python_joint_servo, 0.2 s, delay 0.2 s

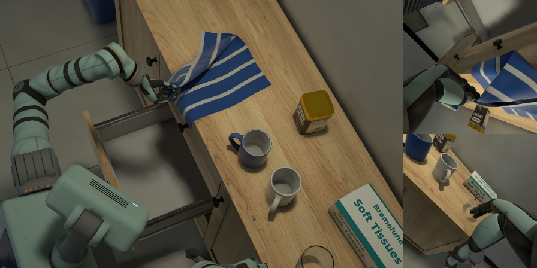R joints 125 83 -68 137 -128 108 -131, 469 -161 951, 0 0 -100, 100 0 0, 81, tips 13 -10 103, 18 89 104, 3 90 105. L joints 19 66 33 123 114 -90 -95, 537 373 885, 95 0 -30, 20 74 64, 0, tips 9 -40 103, 18 -37 104, 3 -44 107. Torso joints 78. Camera 208 -305 2200, 23 36 -90, 91 -40 8
right.servo_j([2.189, 1.447, -1.182, 2.383, -2.239, 1.880, -2.286])
right.gripper.move(0.081)
right.move_thumb(0.013, -0.010, 0.103)
right.move_index(0.018, 0.089, 0.104)
right.move_middle(0.003, 0.090, 0.105)
left.servo_j([0.325, 1.143, 0.578, 2.149, 1.986, -1.570, -1.656])
left.gripper.move(0.000)
left.move_thumb(0.009, -0.040, 0.103)
left.move_index(0.018, -0.037, 0.104)
left.move_middle(0.003, -0.044, 0.107)
torso.move(0.078)

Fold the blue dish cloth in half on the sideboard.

right.servo_j([2.187, 1.447, -1.182, 2.384, -2.239, 1.878, -2.285])
left.servo_j([0.430, 1.272, 0.259, 2.290, 1.749, -1.663, -1.646])
left.move_thumb(0.017, -0.069, 0.086)
left.move_index(0.014, -0.017, 0.092)
left.move_middle(0.004, -0.029, 0.099)
